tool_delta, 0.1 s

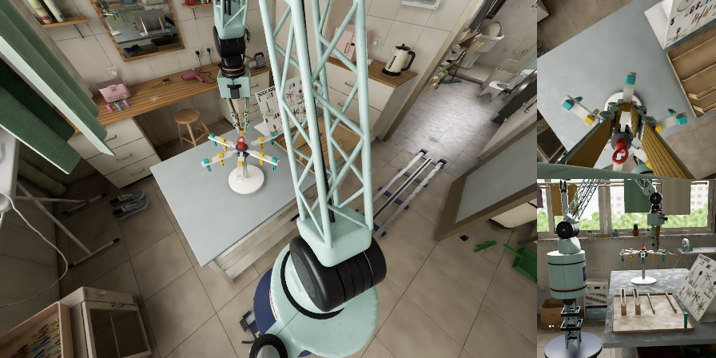R -128 527 725, 1 100 -1, 100 -1 4, 19. Base. Camera 1643, 0 79 61, 100 0 0

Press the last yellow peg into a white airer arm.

R500500511500501500481 B500500500
